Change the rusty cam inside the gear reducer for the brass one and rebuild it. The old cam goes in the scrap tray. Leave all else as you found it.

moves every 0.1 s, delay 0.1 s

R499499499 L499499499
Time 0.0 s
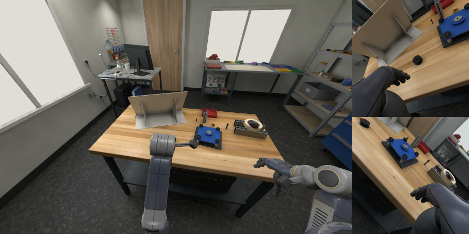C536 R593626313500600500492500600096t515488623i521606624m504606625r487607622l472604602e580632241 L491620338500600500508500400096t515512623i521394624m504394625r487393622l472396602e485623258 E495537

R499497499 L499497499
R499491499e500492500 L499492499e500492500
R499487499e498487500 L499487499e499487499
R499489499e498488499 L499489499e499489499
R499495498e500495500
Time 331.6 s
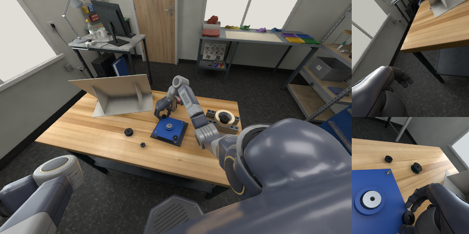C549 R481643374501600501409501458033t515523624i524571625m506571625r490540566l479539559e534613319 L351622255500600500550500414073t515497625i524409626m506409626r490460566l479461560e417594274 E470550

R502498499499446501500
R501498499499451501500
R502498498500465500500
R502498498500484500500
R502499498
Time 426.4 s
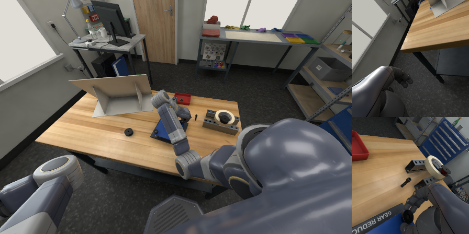C549 R509642365500600500597500526026t515526624i525565626m507568627r490543556l478542551e513624293 L351623255500600500550500414073t515497625i524409626m506409626r490460566l479461560e417594274 E470550

R506472497500480500500t500486500i499517500m500515499r500498503l500499504e485498485
R515470495500462500500t500486500i499517500m500515499r501497505l500499503e502507480
R526469492500454500500i500511500r500499506l501499505e518513485
R534468491500452500500e523512494
R538468491500451499500r500500504l500500503
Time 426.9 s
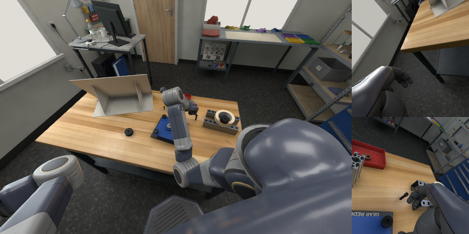C549 R517626363499600500567501574059t515510624i524583625m507584625r490540562l478540556e511626286 L351623255500600500550500414073t515497625i524409626m506409626r490460566l479461560e417594274 E470550

R538469490500451499500m499500500r500500502l500500502
R533473491500452500500r500500502
R527477493500454500500r500500501
R518485495501467499500l501500501e496485531
R511490499502481499500e470476523
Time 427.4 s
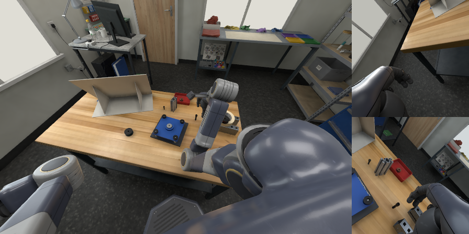C549 R534611358500600500487500599060t515509624i524584625m506585625r490540566l478540558e518624297 L350622255500600500550500414073t515497625i524409626m506409626r490460566l479461560e417594274 E470550

R505495499500487500500e447463519
R502498497499488500500e449457518
R503498496499488499500e460457517
R505497497499489499500e470457519
R505497498500489499500e477457518
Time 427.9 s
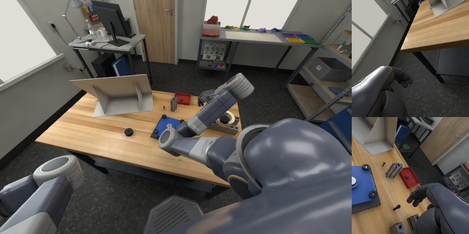C549 R536609358500600500463499593060t515509624i524584625m506585625r490540566l479540559e497606308 L351623255500600500550500414073t515497625i524409626m506409626r490460566l479461560e417594274 E470550

R504497499500488499500e484459517
R503497499500491500500e491470512
hold
hold
hold
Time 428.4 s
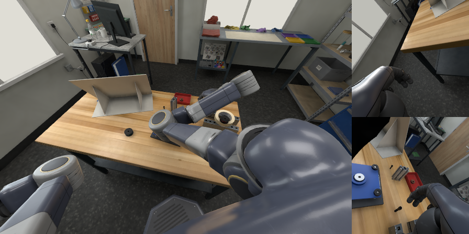C549 R537608357500600500450499587060t515509624i524584625m506585625r490540566l479540559e490588316 L351623255500600500550500414073t515497625i524409626m506409626r490460566l479461560e417594274 E470550

hold
hold
R502499500
hold
hold
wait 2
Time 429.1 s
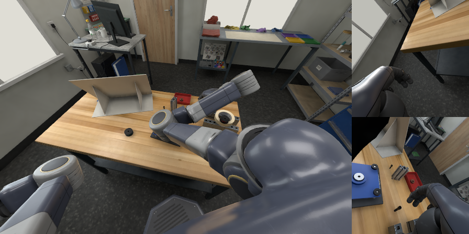C549 R538608357500600500450500587060t515509624i524584625m506585625r490540566l479540559e490588316 L351623255500600500550500414073t515497625i524409626m506409626r490460566l479461560e417594274 E470550

hold
hold
hold
hold
hold
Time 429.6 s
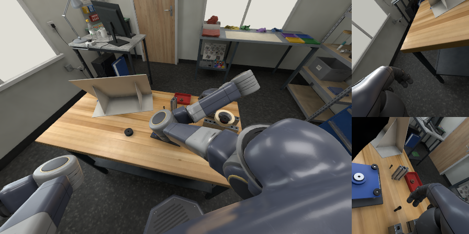C549 R538608357500600500450500587060t515509624i524584625m506585625r490540566l479540559e490588316 L351623255500600500550500414073t515497625i524409626m506409626r490460566l479461560e417594274 E470550

done
